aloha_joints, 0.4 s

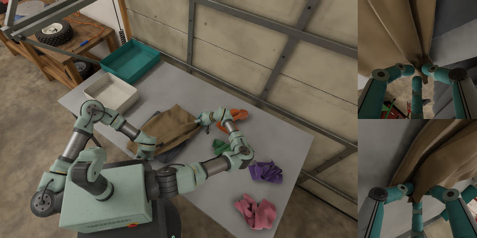R joints 39 76 -48 85 -88 63 112, 506 -469 858, 43 44 -79, 56 56 61, 11, tips 0 -16 146, 10 6 145, -12 7 145. L joints 109 -21 -116 109 -109 82 -34, 306 -108 878, 18 18 -97, -68 -68 -26, 14, tips 0 17 145, 12 -7 144, -12 -8 144. Torso joints 348. Base. Camera -195 -231 1959, 55 -9 -83, -16 -99 0
[1.894, -0.365, -2.017, 1.897, -1.898, 1.429, -0.589, 0.10, 0.000, 0.017, 0.145, 0.012, -0.007, 0.144, -0.012, -0.008, 0.144, 0.674, 1.321, -0.837, 1.479, -1.543, 1.091, 1.947, 0.08, 0.000, -0.016, 0.146, 0.010, 0.006, 0.145, -0.012, 0.007, 0.145, 0.348, 0.000, 0.000, 0.000]

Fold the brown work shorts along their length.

[1.882, -0.355, -1.994, 1.898, -1.918, 1.469, -0.604, 0.27, 0.000, 0.027, 0.147, 0.024, -0.013, 0.147, -0.023, -0.014, 0.147, 0.676, 1.340, -0.832, 1.495, -1.536, 1.100, 1.950, 0.26, 0.000, -0.027, 0.146, 0.023, 0.013, 0.146, -0.023, 0.013, 0.146, 0.346, 0.000, 0.000, 0.000]
